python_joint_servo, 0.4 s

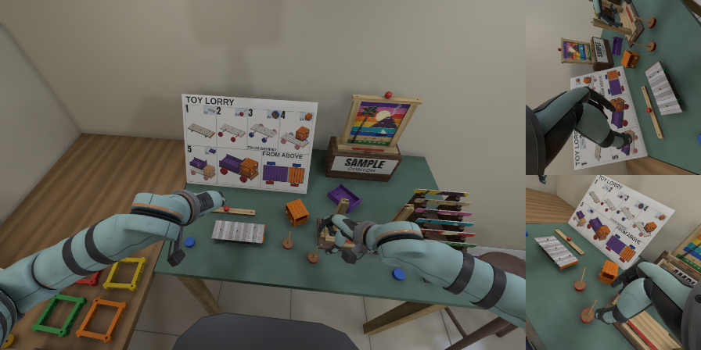R joints 23 53 -52 122 44 -58 78, 364 -119 111, -9 35 -93, 97 26 0, 30, tips 13 10 105, 12 68 105, 5 37 62. L joints 18 45 -38 138 43 -97 27, 380 174 198, 43 38 -82, -60 80 5, 30, tips 13 -10 105, 13 -69 105, 5 -37 62. Torso joints 359. Base. Head 6 49. Camera 84 8 685, 63 7 -77, 10 -100 0
right.servo_j([0.395, 0.926, -0.910, 2.133, 0.764, -1.013, 1.353])
right.gripper.move(0.030)
right.move_thumb(0.013, 0.010, 0.105)
right.move_index(0.012, 0.068, 0.105)
right.move_middle(0.005, 0.037, 0.062)
left.servo_j([0.323, 0.788, -0.669, 2.408, 0.750, -1.688, 0.475])
left.gripper.move(0.030)
left.move_thumb(0.013, -0.010, 0.105)
left.move_index(0.013, -0.069, 0.105)
left.move_middle(0.005, -0.037, 0.062)
torso.move(0.359)
base.move(0.000, 0.000, 0.000)
head.move(0.099, 0.849)

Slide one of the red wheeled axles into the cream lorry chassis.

right.servo_j([0.395, 0.927, -0.910, 2.134, 0.764, -1.012, 1.353])
right.gripper.move(0.031)
right.move_index(0.012, 0.069, 0.105)
right.move_middle(0.005, 0.037, 0.063)
left.servo_j([0.520, 0.569, -0.965, 2.209, 0.591, -1.648, 0.227])
left.move_middle(0.006, -0.037, 0.062)
head.move(0.101, 0.849)
